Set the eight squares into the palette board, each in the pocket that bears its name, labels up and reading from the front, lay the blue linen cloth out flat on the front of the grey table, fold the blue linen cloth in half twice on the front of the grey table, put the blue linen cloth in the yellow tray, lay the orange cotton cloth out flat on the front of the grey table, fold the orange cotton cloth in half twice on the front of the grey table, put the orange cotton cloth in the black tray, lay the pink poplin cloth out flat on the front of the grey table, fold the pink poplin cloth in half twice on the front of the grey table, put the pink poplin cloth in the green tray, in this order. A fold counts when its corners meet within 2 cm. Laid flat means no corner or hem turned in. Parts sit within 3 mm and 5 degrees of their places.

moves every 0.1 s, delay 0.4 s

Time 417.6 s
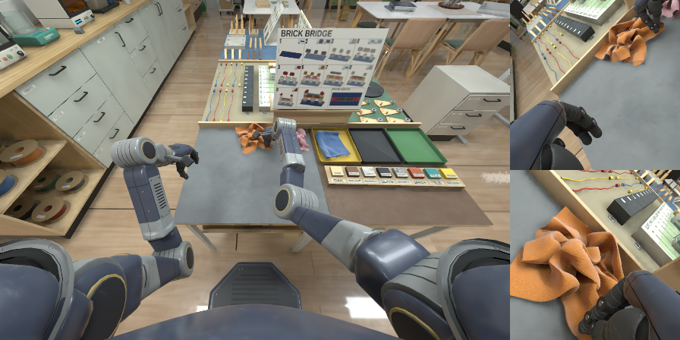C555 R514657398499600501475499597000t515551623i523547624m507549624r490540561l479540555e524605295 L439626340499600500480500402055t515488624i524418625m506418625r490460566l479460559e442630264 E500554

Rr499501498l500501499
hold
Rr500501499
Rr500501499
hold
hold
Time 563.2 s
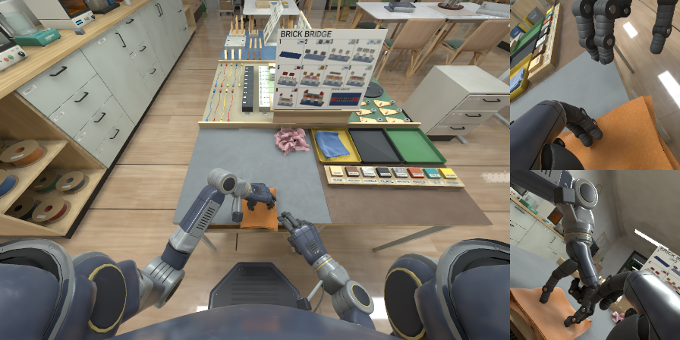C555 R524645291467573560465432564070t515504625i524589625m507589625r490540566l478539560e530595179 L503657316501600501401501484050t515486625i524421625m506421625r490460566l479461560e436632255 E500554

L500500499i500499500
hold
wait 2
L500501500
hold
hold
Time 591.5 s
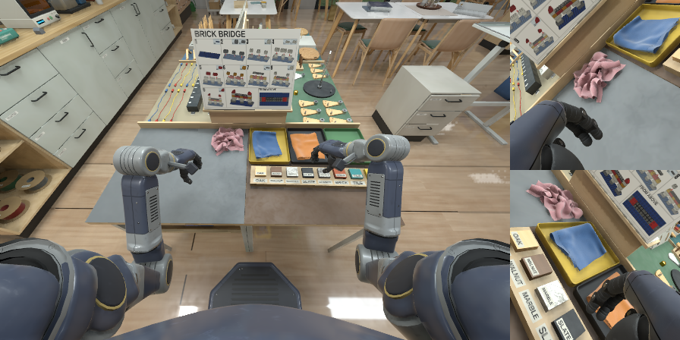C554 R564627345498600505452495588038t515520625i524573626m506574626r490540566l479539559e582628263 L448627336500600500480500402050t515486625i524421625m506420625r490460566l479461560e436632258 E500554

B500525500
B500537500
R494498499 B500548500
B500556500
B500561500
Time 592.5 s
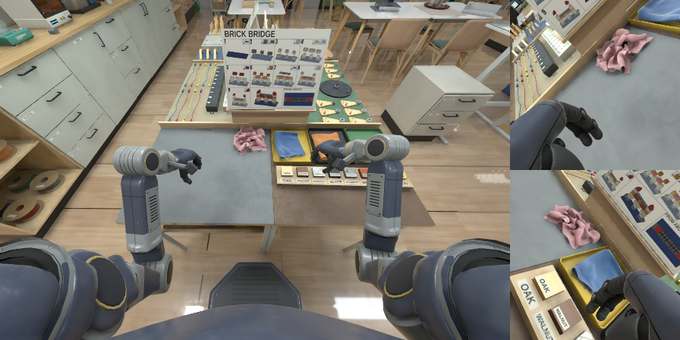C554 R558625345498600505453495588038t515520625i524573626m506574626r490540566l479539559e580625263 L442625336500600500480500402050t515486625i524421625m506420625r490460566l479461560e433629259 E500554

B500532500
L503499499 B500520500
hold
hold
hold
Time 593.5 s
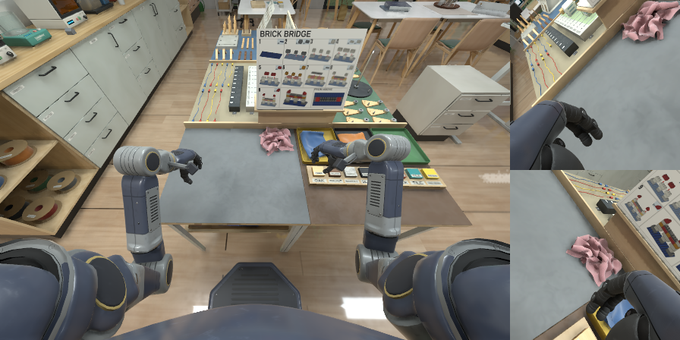C554 R562630343497600505453495588038t515520625i524573626m506574626r490540566l479539559e580630261 L446629334500600500480500402050t515486625i524421625m506420625r490460566l479461560e433634256 E500554

L501499500t500499500i500501500m500501500
L506500503501503500500t500497500i500502500
L512502508501506501500t500490498i499505499m500505499r500500498l500500498
L519503512502509501500t500496500i500502500m500502500r500500499l500501500
L525503516503511501500t500502500i500499500r500500501l500500501
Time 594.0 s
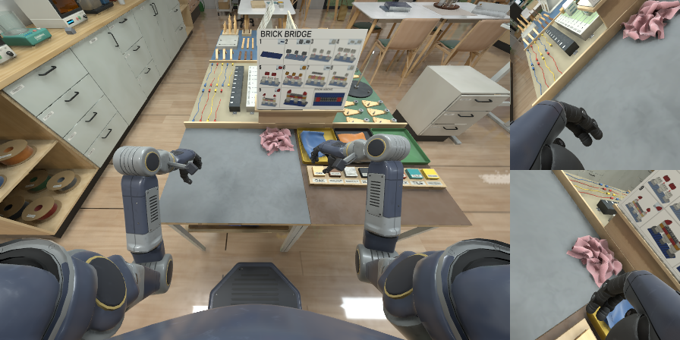C554 R562629343498600505453495588038t515520625i524573626m506574626r490540566l479539559e580630261 L446629334500600500480500402050t515486625i524421625m506420625r490460566l479461560e434634256 E500554

L530502520503513501500r500500501l500500501
L533503523504515501500
L535506524504516501500
L535507524504516501500
L534505523504515501500
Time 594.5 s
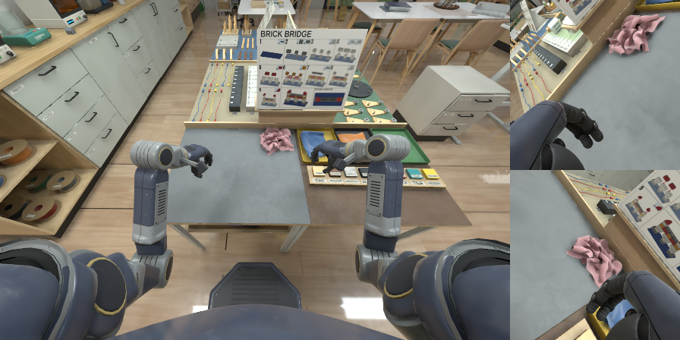C554 R562629343498600505453495588038t515520625i524573626m506574626r490540566l479539559e580630261 L456631341498600504465503406044t515482624i524423625m506423625r490460566l479461560e433633260 E500554

L534504522504515501500
L534503522504516501500
L534504523504516501500
L533504525505516501500
L531504525505516501500
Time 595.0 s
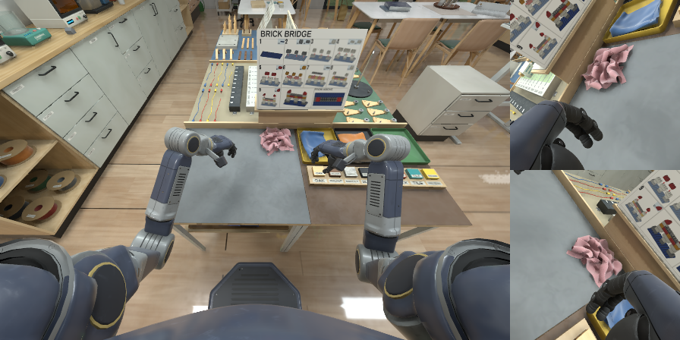C554 R562629343498600505453495588038t515520625i524573626m506574626r490540566l479539559e580630261 L475634354498599510439507421046t515484624i524423625m506423625r490460566l479461560e432629271 E500554

L527504522504515501500
L524505519504515501500
L528509519504516502500
L533514520504515503500
L532517519504515503500
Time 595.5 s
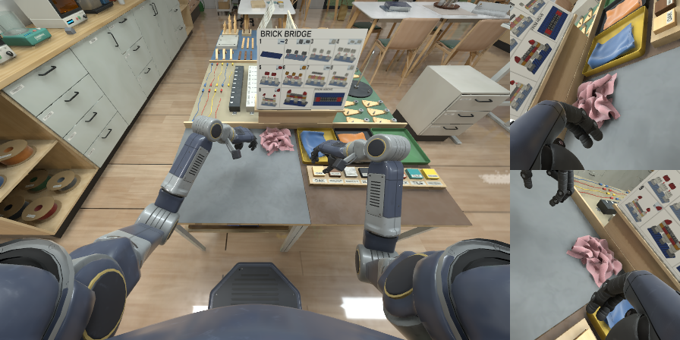C555 R562629343498600505453495588038t515520625i524573626m506574626r490540566l479539559e580630261 L493636368499598517418509443046t515484624i524423625m506423625r490460566l479461560e434621285 E500554

L527517516504515503500
L522514513504514503500
L518512511503512503500
L514510508502510502500
L510507505502507501500
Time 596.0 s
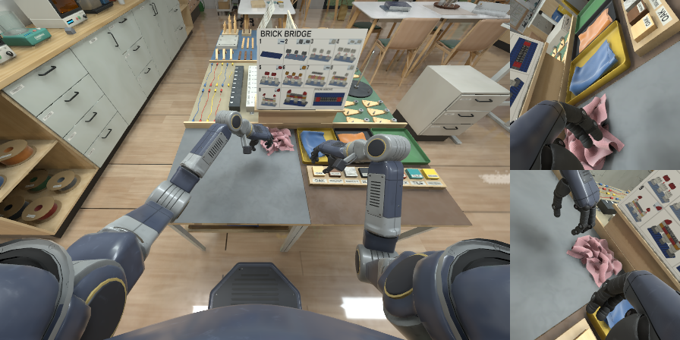C555 R562629343498600505453495588038t515520625i524573626m506574626r490540566l479539559e580630261 L509644379499597524405507470046t515484624i524423625m506423625r490460566l479461560e442612297 E500554

L505503502
L501500500501501500500
hold
hold
hold
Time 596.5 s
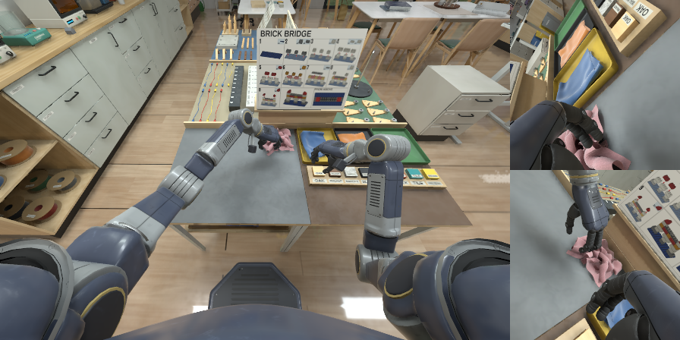C555 R562629343498600505453495588038t515520625i524573626m506574626r490540566l479539559e580630261 L518649384500596528401503488046t515484624i524423625m506423625r490460566l479461560e452604304 E500554

hold
L499499498
L498498498
hold
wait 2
L500503500
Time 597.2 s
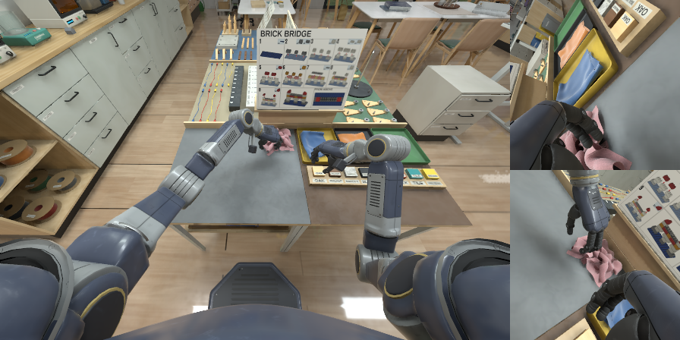C555 R562629343498600505453495588038t515520625i524573626m506574626r490540566l479539559e580630261 L518649384500596528401503488046t515484624i524423625m506423625r490460566l479461560e452603304 E500554

L500507501
L500511502
L499514503
L499516503
L500515503
L501512503
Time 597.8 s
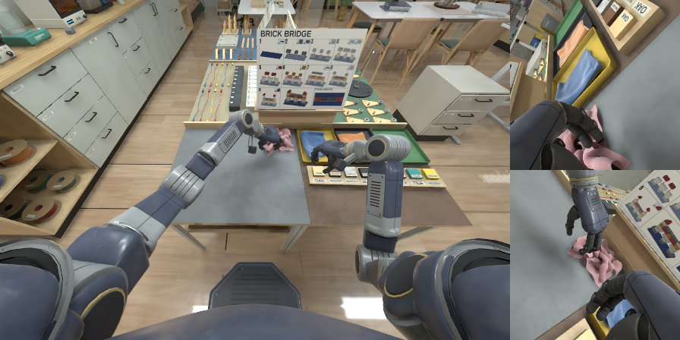C555 R562629343498600505453495588038t515520625i524573626m506574626r490540566l479539559e580630261 L518651385500596528401503488046t515484624i524423625m506423625r490460566l479461560e453603304 E500554

L500508502
L499504500
hold
hold
Lt500495500i500504500m500504500
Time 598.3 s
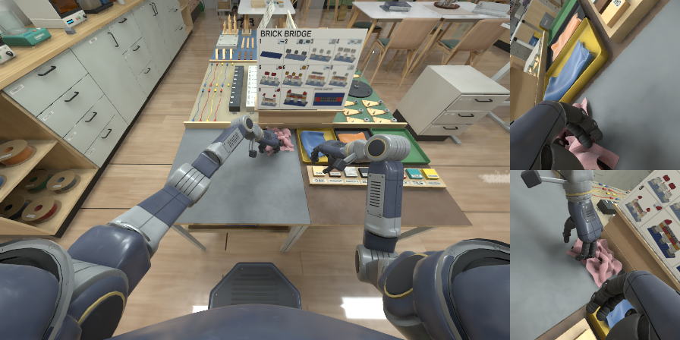C555 R562629343498600505453495588038t515520625i524573626m506574626r490540566l479539559e580630261 L518659387500596528401503488046t515484624i524423625m506423625r490460566l479461560e457602305 E500554

Li500505500m500505500
Lt500495500i500505500m500505500
Lt500496500i500504500m500505500
Lt500496500i500504500m500505500
Lt500496500i500504500m501505500
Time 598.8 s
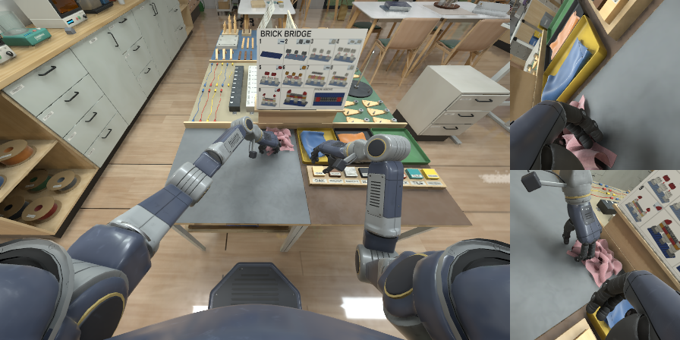C555 R562629343498600505453495588038t515520625i524573626m506574626r490540566l479539559e580630261 L518660388500596528401503488041t515481624i524425625m506425625r490460566l479461560e458601305 E500554

Lt500496500i500504500m501505500
Lt500496500i500504500m500505500
Lt500496500i500504500m500505500
Lt500496500i500504500m500505500
Lt500496500i500504500m500505500
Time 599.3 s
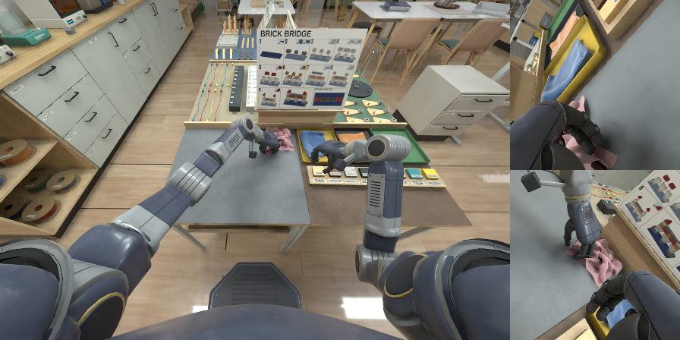C555 R562629343498600505453495588038t515520625i524573626m506574626r490540566l479539559e580630261 L518660387500596528401503488027t515475624i524432625m506433625r490460566l479461560e458601305 E500554

Lt500496500i500505500m500505500
Lt500496500i500505500m500505500
Lt499496500i500505500m500505500
Lt499496500i500505500m500505500
Lt500495500i500505500m500506500
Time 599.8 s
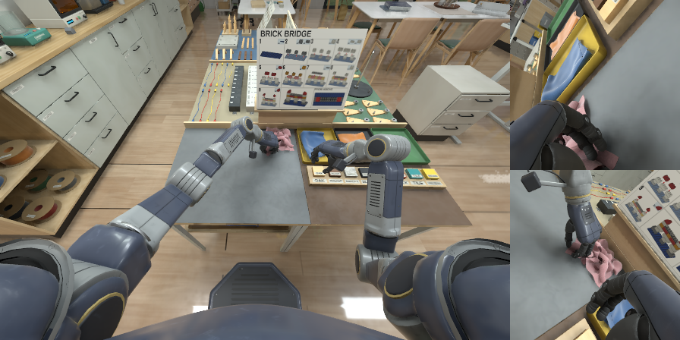C555 R562629343498600505453495588038t515520625i524573626m506574626r490540566l479539559e580630261 L518660387500596528401503488014t515469624i524438625m506441625r490460566l479461560e458601305 E500554

Lt500495500i500505500m500506500
Lt500495500i500506500m500505500
Lt500494499i500506499
Lt500491499i500506498
Lt501492498i499503499m499505497
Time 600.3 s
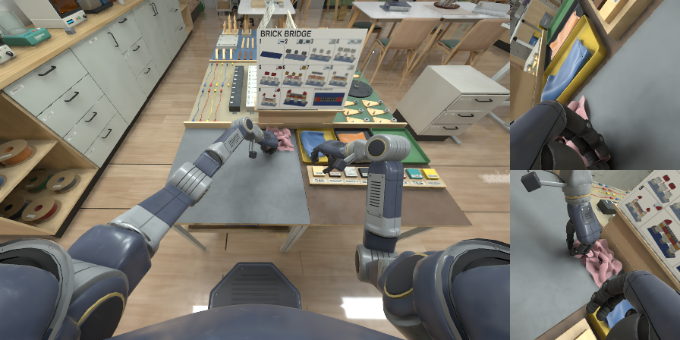C555 R562629343498600505453495588038t515520625i524573626m506574626r490540566l479539559e580630261 L518660387500596528401503488000t515463625i524446626m507449626r490460566l479461560e458601305 E500554

Lt501488496i498504499m499507496r500500498l500499498
Lt502484494i497505498m498510495r500500497l501500497
Lr500500497l501499497
Li499505498r500500497l501499497
Lr500500497
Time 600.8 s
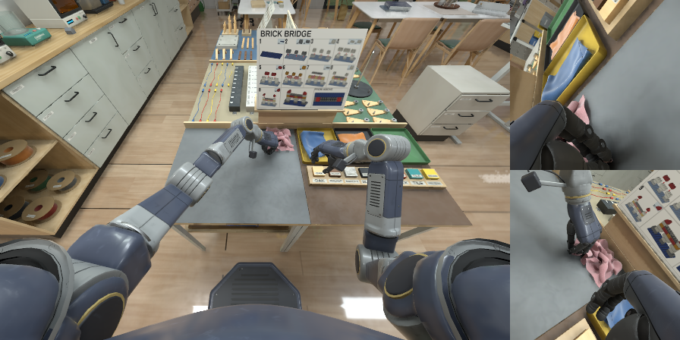C555 R562629343498600505453495588038t515520625i524573626m506574626r490540566l479539559e580630261 L518660387500596528401503488000t514462626i524451625m507450627r490460566l479461560e458601305 E500554

Lr500500497l500500498
Lr500500497l500500498
Ll500500498
Lr500499497l500499498
Ll500499498
hold
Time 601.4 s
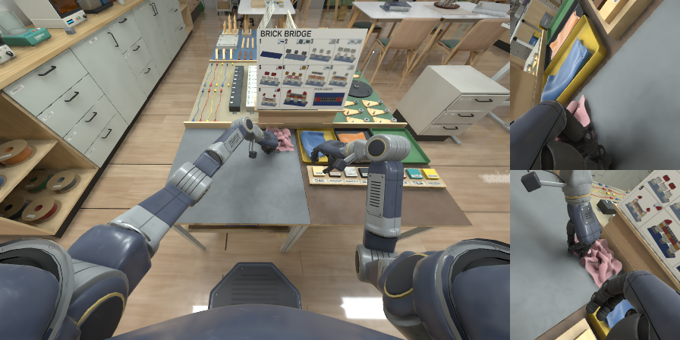C555 R562629343498600505453495588038t515520625i524573626m506574626r490540566l479539559e580630261 L518660387500596528401503488000t515460625i523456623m505452627r490460560l479460554e458601305 E500554

Lr499499499l500499499
hold
Lr500498499
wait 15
L498497498t502479492i498504498m500511493r499500501
L497494496t503471487i497508496m499515491
L495491494t503471487i497509496m500514491
L494488493r500500499
L492486491t503474487e484505498
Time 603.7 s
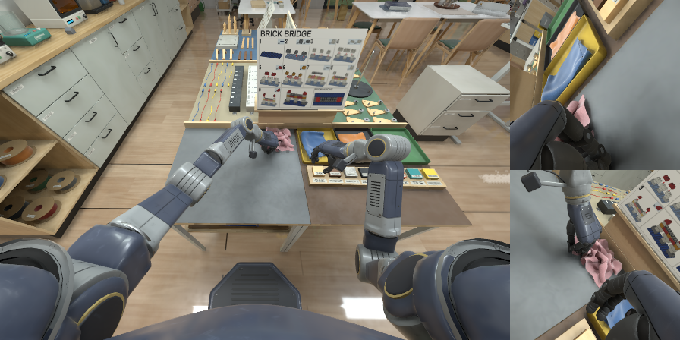C555 R562629343498600505453495588038t515520625i524573626m506574626r490540566l479539559e580630261 L518660387500596528401503488000t515460625i523456624m505452626r490457556l478458551e458601305 E500554

L490487489
L489489488498498499500i495508496
L488490487497495499500
L487491487497495499500
L487492487497496499500
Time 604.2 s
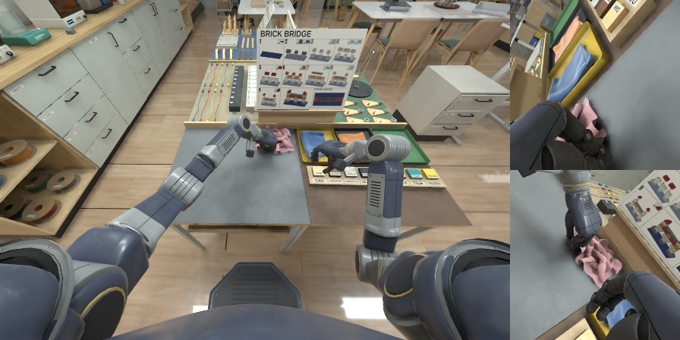C555 R562629343498600505453495588038t515520625i524573626m506574626r490540566l479539559e580630261 L515655384500596528401503488000t517455624i524456623m506452626r490457556l478458551e452605303 E500554

L487492487497496499500
L487491488498496499500
L489493488498496499500
L491494489498497499500
L492495491498497499500
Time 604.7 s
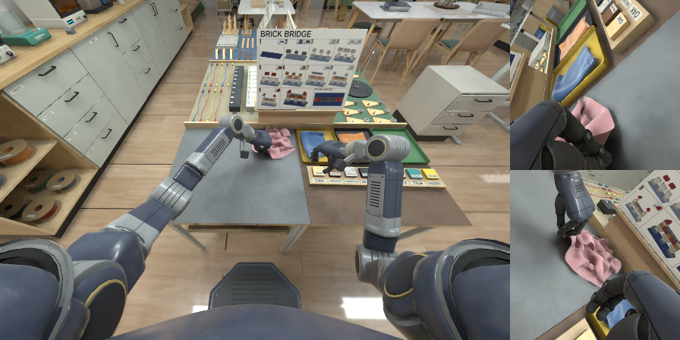C555 R562630343498600505453495588038t515520625i524573626m506574626r490540566l479539559e580630261 L508650378500597524402504481000t517455624i523455624m506452626r490457556l478458551e443610299 E500554

L494496494
hold
L499499499
L499499499
hold
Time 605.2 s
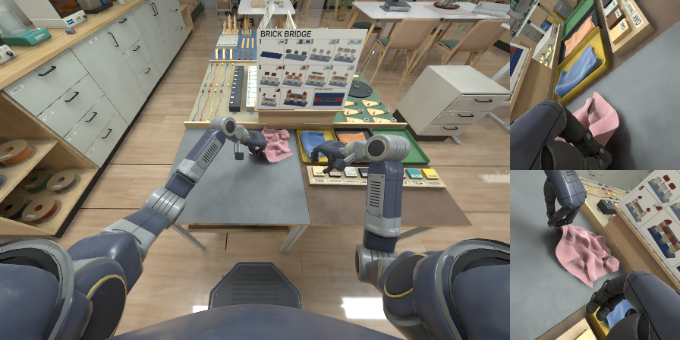C555 R562630343498600505453495588038t515520625i524573626m506574626r490540566l479539559e580630261 L503647372500598520404506474000t516455624i523455624m506452626r490457556l478458551e438614294 E500554

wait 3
L497499496499499500500
L493498493
L489498490499498500500
L487498488499497499500
L485497486498497499500
L483497485498497500500
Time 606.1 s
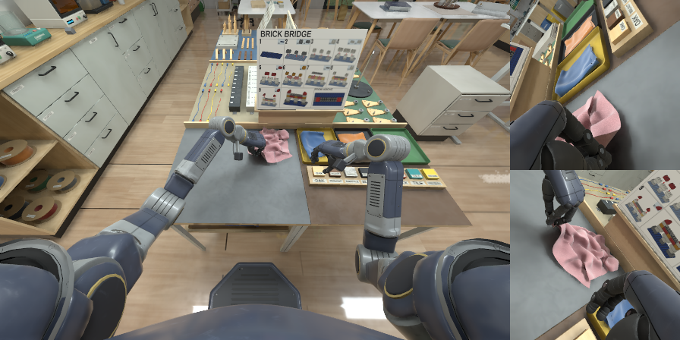C555 R562630343498600505453495588038t515520625i524573626m506574626r490540566l479539559e580630261 L502647371500598520404505474000t516455624i523455624m506452626r490457556l478458551e438615293 E500554

L483497484498497500500
L484496483497497499500
L483495483497497499500
L483496482498497500500
L483497482498497500500
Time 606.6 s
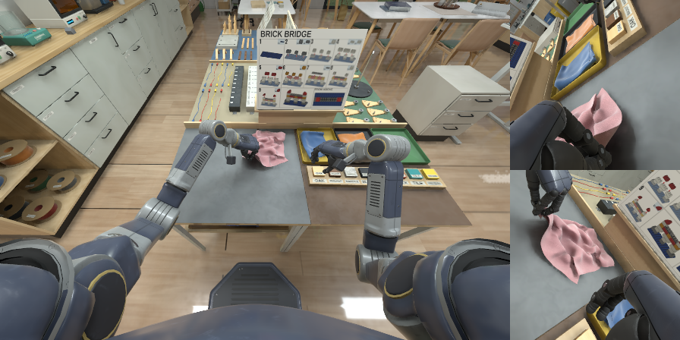C555 R562629343498600505453495588038t515520625i524573626m506574626r490540566l479539559e580630261 L495646365500598517405505469000t516455624i523455624m506452626r490457556l478458551e434620287 E500554

L483498483497497500500
L482498484497497500500
L483499483498497500500
L484500482498497500500
L484501481497497500500
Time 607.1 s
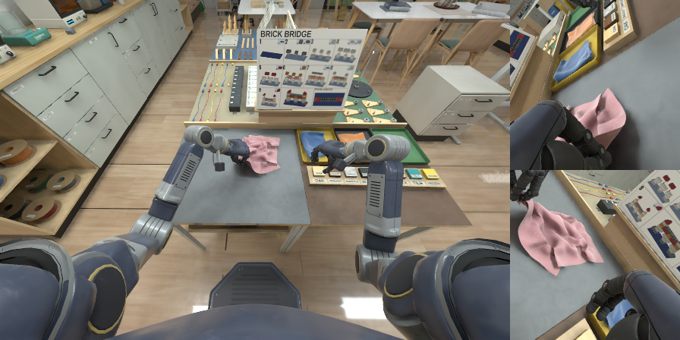C555 R562630343498600505453495588038t515520625i524573626m506574626r490540566l479539559e580630261 L486644356500599513407505463000t516455624i523455624m507452626r490457556l478458551e430625279 E500554

L484502481497497500500
L484502482498497500500
L485502483498497500500
L486502484498497500500
L486502483497497500500
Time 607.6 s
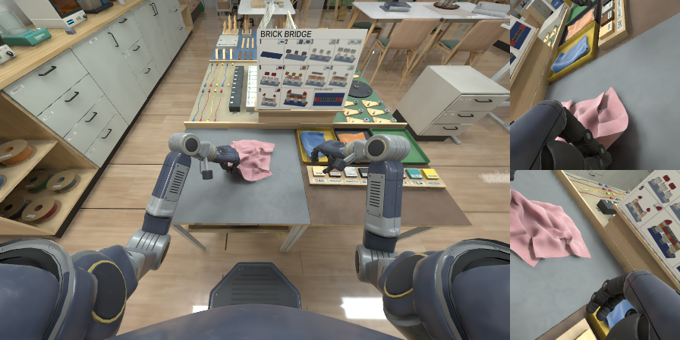C554 R562629343498600505453495588038t515520625i524573626m506574626r490540566l479539559e580630261 L477644346500600509410504457000t516455624i523455624m507452626r490457556l478458551e429629270 E500554

L486503482497497500500
L485503481498497500500
L485502481498497500500
L486502482498497500500
L488502485498498500500
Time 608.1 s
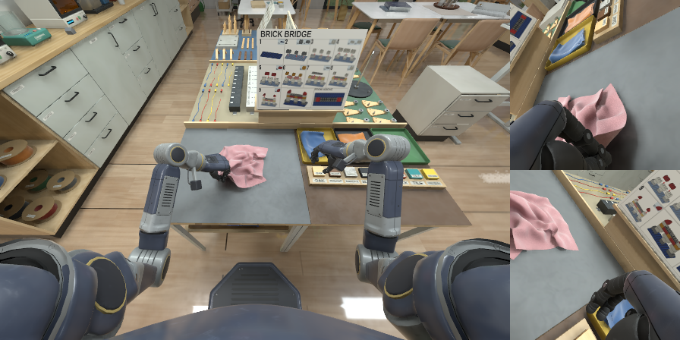C554 R562630343498600505453495588038t515520625i524573626m506574626r490540566l479539559e580630261 L469645337500600505412502452000t516455624i523455624m507452626r490457556l478458551e431633260 E500554

L490501489498498500500
L493500492
L496500495
hold
hold
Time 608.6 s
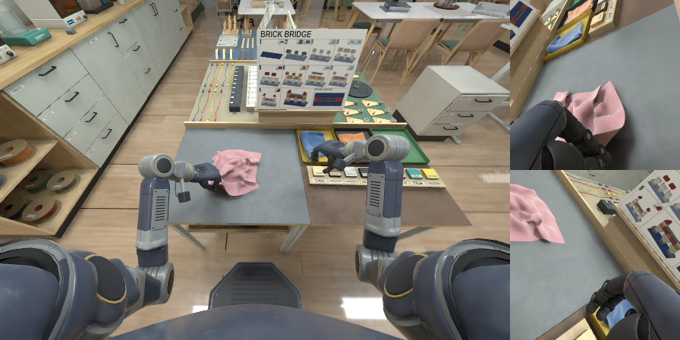C554 R562629343498600505453495588038t515520625i524573626m506574626r490540566l479539559e580630261 L461647328500600501415501447000t516455624i523455624m507452626r490457556l478458551e436635251 E500554

hold
hold
hold
L501500500
hold
hold
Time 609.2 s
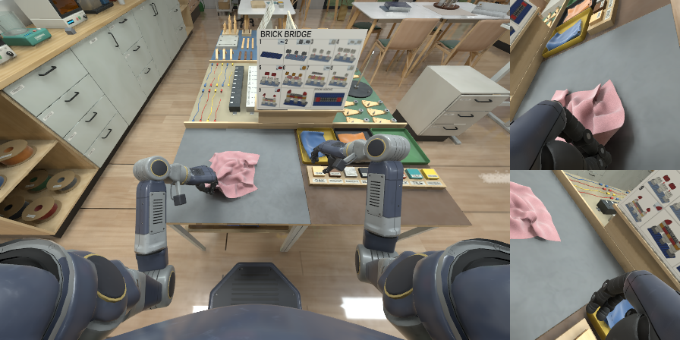C554 R562630343498600505453495588038t515520625i524573626m506574626r490540566l479539559e580630261 L459647326500600500416500446000t516455624i523455624m507452626r490457556l478458551e436636250 E500554

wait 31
R494501499500497500500
R487502498500493500500
R480503497500490499500
R475504496500487499500
R471505496500484500500
R468506497499482500500
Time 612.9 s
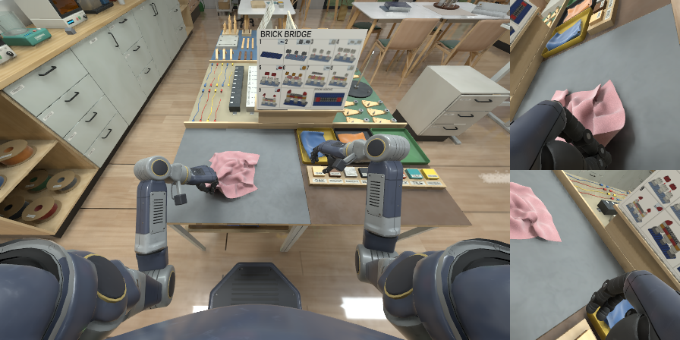C554 R561630343498600505451495587038t515520625i524573626m506574626r490540566l479539559e580630261 L460647326500600500416500446000t516455624i523455624m507452626r490457556l478458551e436636250 E500554

R467506496499482499500 L500499499
R467505495500482499500
R467505495500482500500
R467506496500482500500
R466506496500482499500
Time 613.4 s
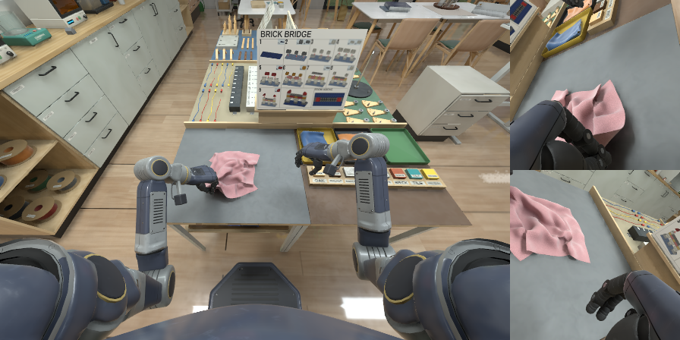C554 R547633342497600503430496571038t515520625i524573626m506574626r490540566l479539559e579629264 L460647326500600500416500446000t516455624i523455624m507452626r490457556l478458551e436636250 E500554

R467506496499482499500
R470506496499482500500
R472505495500482500500
R473507494500482500500e498492516
R472511493500482500500
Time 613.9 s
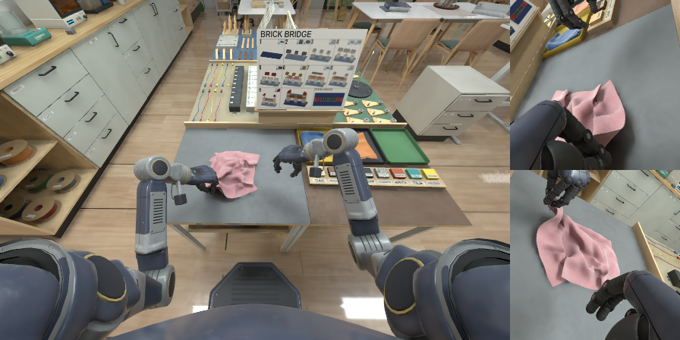C554 R529636340499600502410498543038t515520625i524573626m506574626r490540566l479539559e578627271 L460647326500600500416500446000t516455623i523455624m507452626r490457556l478458551e436636250 E500554

R469518496500482500500
R467524498500483500500
R469525497500484500500
R473523496501486501500
R480517496501489501500
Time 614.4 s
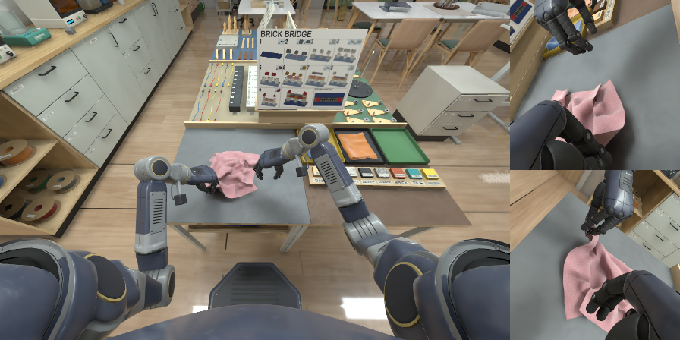C554 R513640337499600500400499510038t515520625i524573626m506574626r490540566l479539559e576623280 L460647326500600500416500446000t516455623i523455624m507452626r490457556l478458551e437636250 E500554

R487511497500492500500
R493505499500496500500
hold
hold
hold
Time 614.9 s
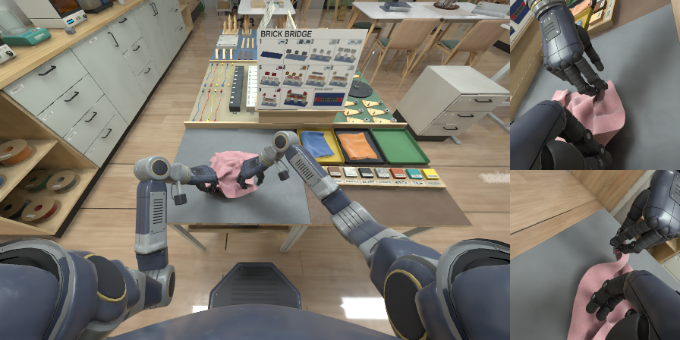C555 R497653336499600500402499481038t515520625i524573626m506574626r490540566l479539559e569620286 L460647326500600500416500446000t516455623i523455624m507452626r490457556l478458551e437636250 E500554

hold
hold
R501499499
hold
hold
R501500499
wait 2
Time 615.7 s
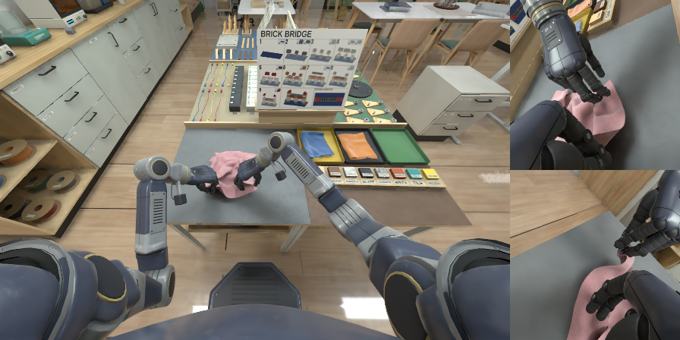C555 R495654336499600500403499478038t515520625i524573626m506574626r490540566l479539559e568620287 L460647326500600500416500446000t516455623i523455624m507452626r490457556l478458551e437636250 E500554

R500502499
R500506499
R500511499
R501515499
R501514499
R501511499
R500506499
hold
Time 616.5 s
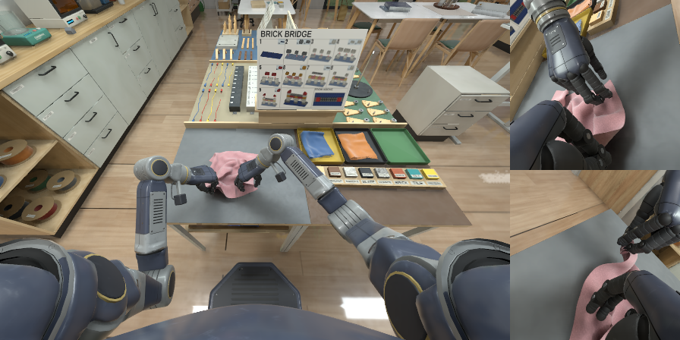C554 R496657336500600500402500478038t515520625i524573626m506574626r490540566l479539559e567621287 L460647326500600500416500446000t516455623i523455624m507452626r490457556l478458551e437636250 E500554

Rm501500500
hold
hold
Rt500506500i500495500m500495500
hold
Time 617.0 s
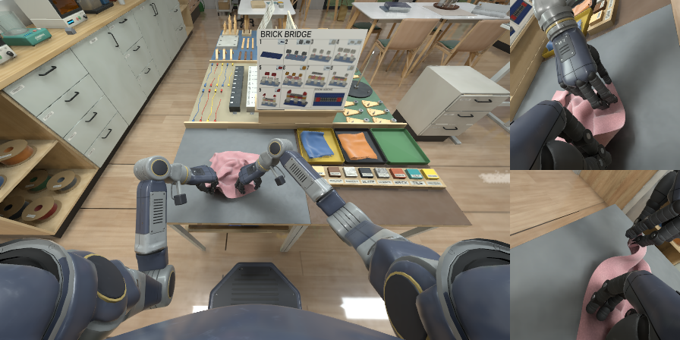C554 R496662336499600500402500478038t515520625i524573625m506573626r490540566l479539559e567622286 L460647326500600500416500446000t516455623i523455624m507452626r490457556l478458551e437636250 E500554

Ri500494500m500495500
Rt500505500i500494500m500495500
Rt500505500i500494500m500495500
Rt500505500i500494500m500494500
Rt500505500i500494500m500494500
Rt500505500i500494500m500494500
Rt500506500i500494500m500494500
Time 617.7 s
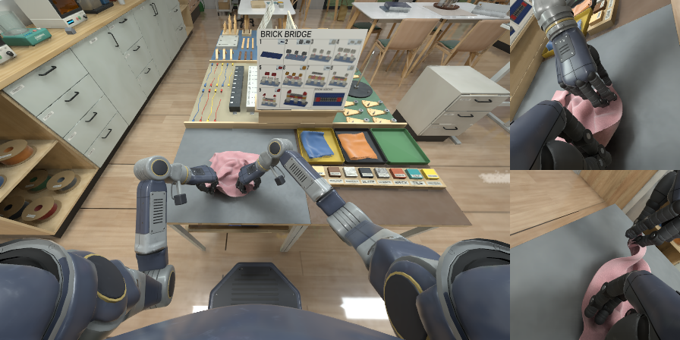C554 R496661336500600500402500478027t515525625i524566626m507567626r490540566l479539559e567621286 L460647326500600500416500446000t516455623i523455624m507452626r490457556l478458551e437636250 E500554

Rt500506500i500494500m500494500
Rt500506500i500494500m500494500
Rt500506499i500494499m500494499
Rt501506500i500493499m500494500
Rm500494500
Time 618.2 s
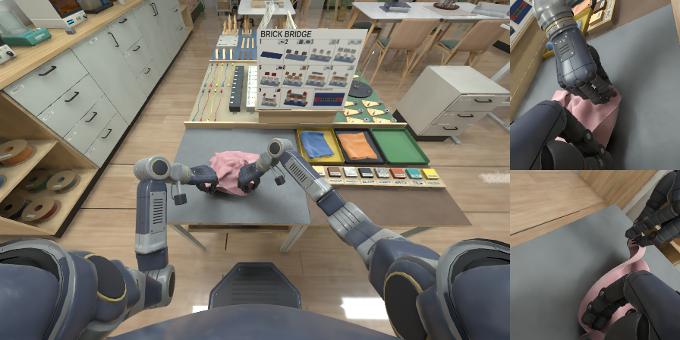C554 R496661336499600500402500478010t515532625i524557626m507557626r490540566l479539559e567621286 L460647326500600500416500446000t516455623i523455624m507452626r490457556l478458551e437636250 E500554

Rt501507498i498496499m499496498
Rt501514496i497493498m499494497r500501498l500501498
Rt501516495i497492497m499493496r500500497l501500497
R502502499t502520493i497490496m499491495r500500497l501500497
R502499498t503528488i496486494m498486492r500500497l501500498
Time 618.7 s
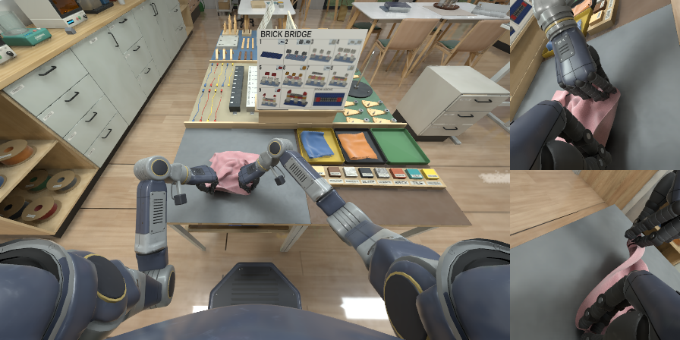C554 R495661336499600500403499478000t515536626i525550626m507551627r490540566l479539559e567621286 L460647326500600500416500446000t516455623i523455624m507452626r490457556l478458551e437636250 E500554

R501496498t504533485i495484493m497484491r500500497l500500498
Rr500500497l500500498
Ri494488494r500500497l500500498
Ri496487494r500501497l500501498
R500498499i497486494l500501498
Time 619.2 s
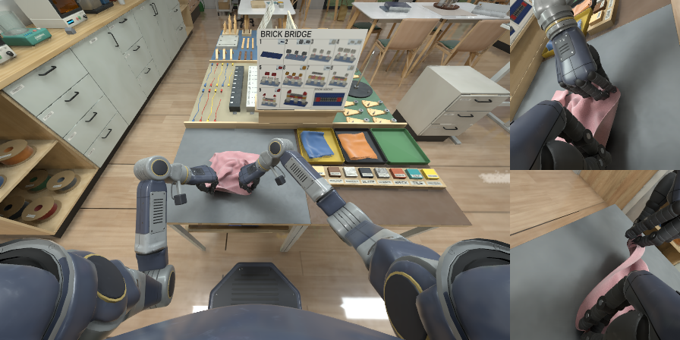C554 R496661336500600500403500478000t515537625i526549625m507551626r490540562l479539556e567622285 L460647326500600500416500446000t516455623i523455624m507452626r490457556l478458551e437636250 E500554

hold
Rt505535484r499501499l500501499
Ri495490495m497483490
Rr499501499l500501499
Rr500501499
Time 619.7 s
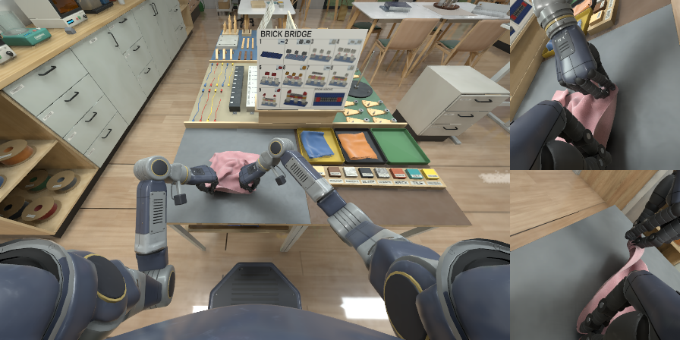C554 R496660335500600500402500478000t514535626i523545624m507550626r491541558l479540552e567622285 L460647326500600500416500446000t516455623i523455624m507452626r490457556l478458551e437636250 E500554

Rt506534485
Rr500501499
hold
hold
hold
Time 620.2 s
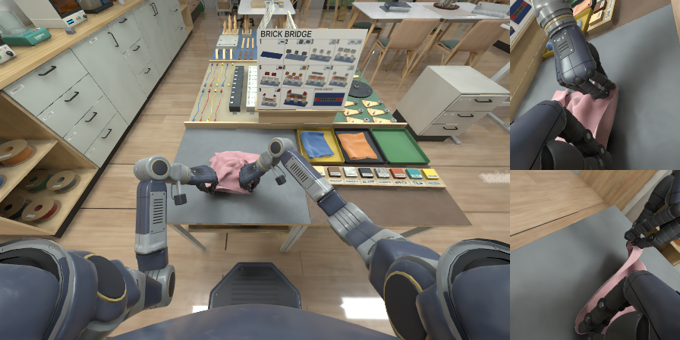C554 R496660336500600500402499478000t512537625i524545624m507551627r490542556l478541551e567621285 L460647326500600500416500446000t516455623i523455624m507452626r490457556l478458551e437636250 E500554

L500499499
R501496499500501500500 L501496500
R503490499501503500500 L502491502501501500500e491498506
R505485500502505500500 L502487504502502500500
R506481500502506500500 L502484506502502500500
R508477500501507500500 L503481508502502500500
R510474500502507500500e509498500 L503480509503502500500
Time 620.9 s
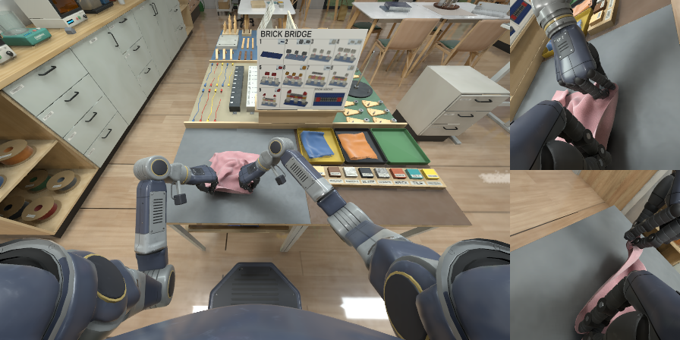C554 R496660335500600500402500478000t512537625i524546624m507551627r490543556l478542551e567621285 L460646326500600500416500446000t516455623i523455624m507452626r490457556l478458551e436636250 E500554

R509473501502507500500 L503480511503503500500
R508474502502507500500 L502479512503503500500
R507474504502506500500i495488494 L502479512504503501500
R506475505503505500500 L502479512504504501500
R505475506504504501500 L502479511504504500500
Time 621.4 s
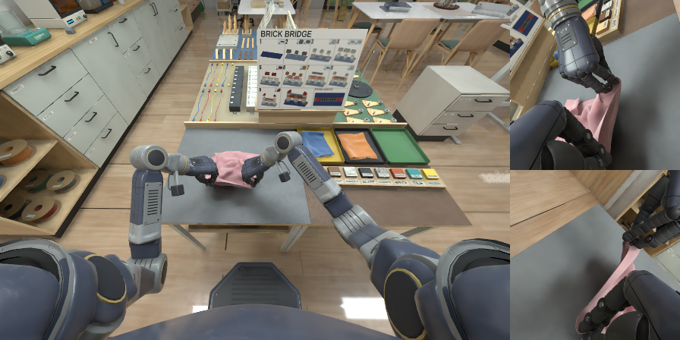C554 R500649336500600504401500490000t512537625i524546624m507552627r490543556l478542551e571622284 L461638330500600504414502450000t517455623i523455624m507452626r490457556l478458551e430633258 E500554

R505475507504504501500 L502479511504503500500
R505474508503504500500 L502480511503503500500
R505474509503503500500 L502481511503503500500
R505474509503503500500 L502481511504503500500
R505475508504503501500 L502480512504503500500
